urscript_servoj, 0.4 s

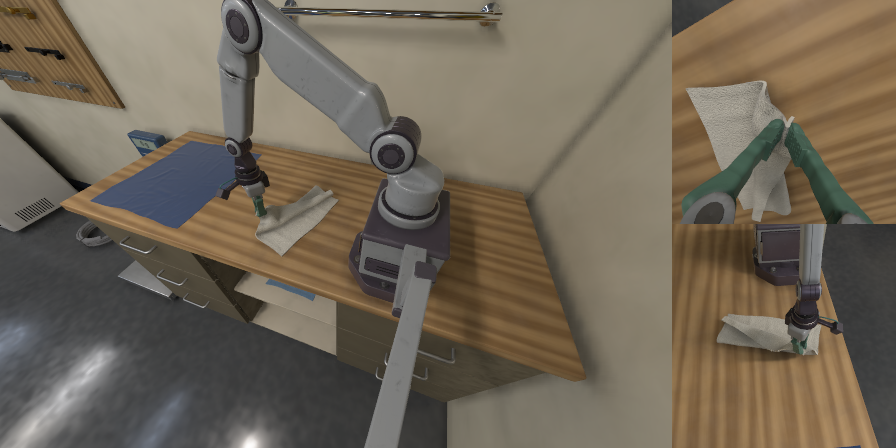R joints 2 54 106 0 19 -54, 416 -16 948, 1 0 -100, 78 -62 1, 4. Camera 26 385 1426, 23 -65 -73, -94 -33 0
servoj([0.0383, 0.9466, 1.8463, -0.0047, 0.3377, -0.9339])
rq_move(246)

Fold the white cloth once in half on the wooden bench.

servoj([-0.0519, 0.8577, 2.0803, -0.0014, 0.1994, -1.0611])
rq_move(247)
